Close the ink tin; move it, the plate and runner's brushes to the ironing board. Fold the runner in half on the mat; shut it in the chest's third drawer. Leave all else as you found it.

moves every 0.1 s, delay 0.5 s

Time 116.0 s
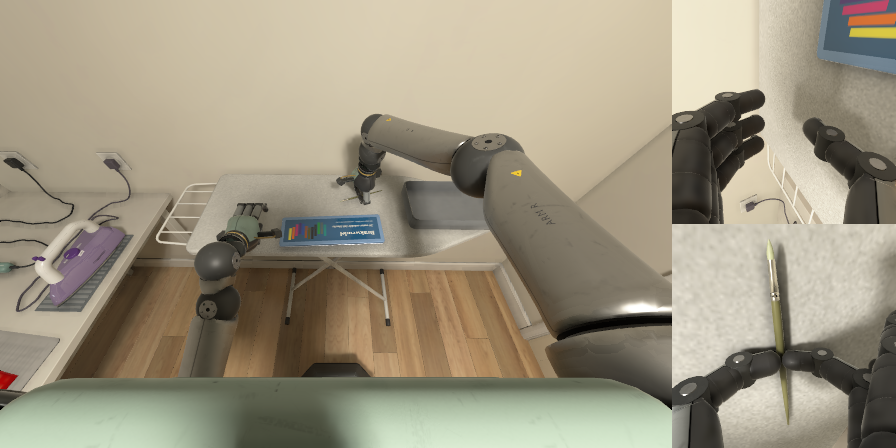C552 R521649399493598520465479591000t500488629i523588641m500506631r477583643e559555322 L443623350499550587501587450032t500525645i523476646m500476646r477476647e434635220 E500552

Rt500491500i500513490m500510499r500511492
Rt500494500r500507495
Rt500498500i500509493m500504500r500508494
Ri500505496r500507494
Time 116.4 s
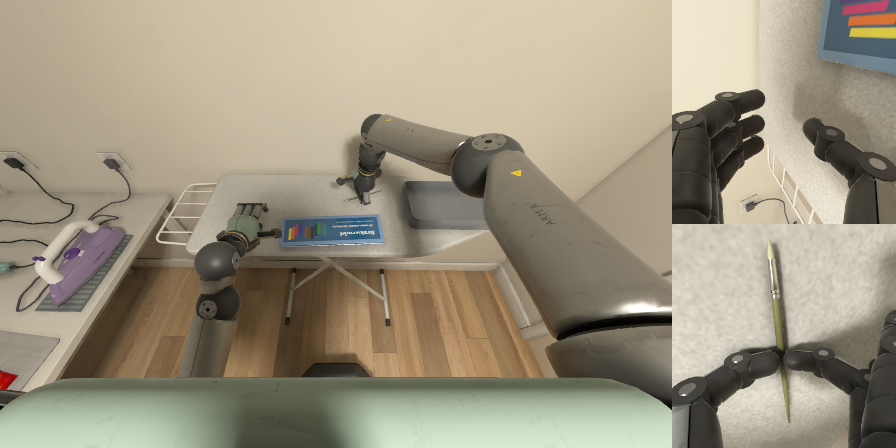C552 R521649399493598520465479591003t500487629i523587642m500508631r477583643e559555322 L443623350499550587501587450032t500525645i523476646m500476646r477476647e434635220 E500552

Ri500504497
Ri500504496r500504497
hold
Ri500504496
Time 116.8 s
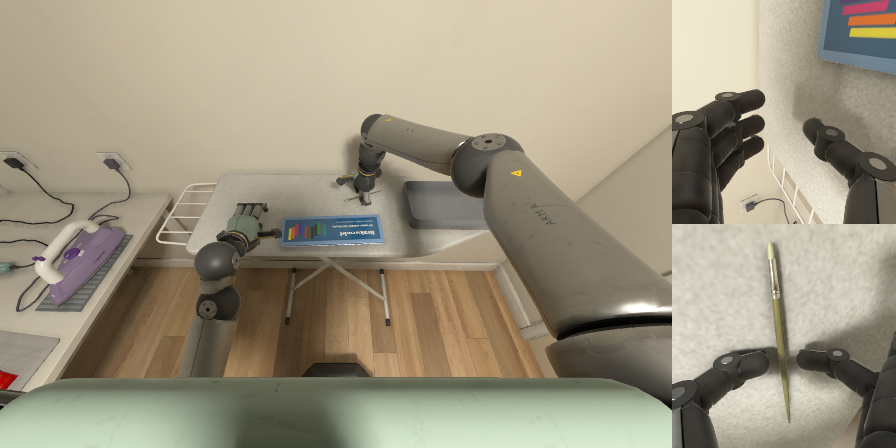C552 R521649399493598520465479591020t500480629i523596635m500518630r477597634e559555322 L443623350499550587501587450032t500525645i523476646m500476646r477476647e434635220 E500552

Ri500503498r500501499
hold
Ri500503497
R500497498
